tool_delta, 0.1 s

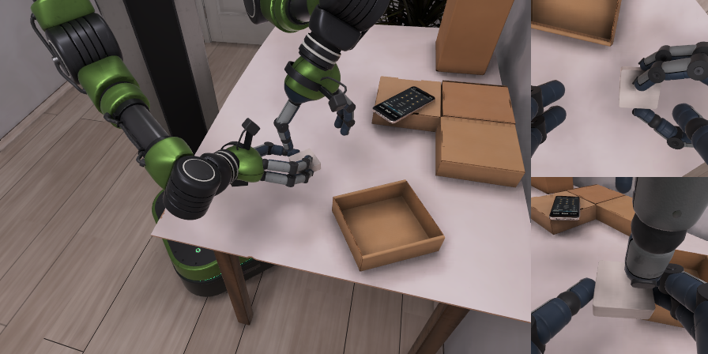R 24 499 502, 89 33 32, 40 -20 -90, 35, tips 0 -27 145, 12 20 145, -12 31 147. L 54 440 506, 6 100 1, -94 6 -35, 89, tips 0 53 146, 12 -52 147, -12 -52 147. Camera 644, -6 73 68, 100 8 0

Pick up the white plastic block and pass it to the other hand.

R500508501498499500485t500508498i500500500m500486497 L501502506498498500501t500500500i500500500m500500500
